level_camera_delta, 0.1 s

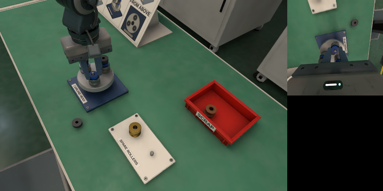R -121 422 403, 0 100 -1, -88 0 -48, 25. Base. Camera 528, 4 79 61, 100 -5 0

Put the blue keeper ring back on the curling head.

R501500500500500499515 B500500500
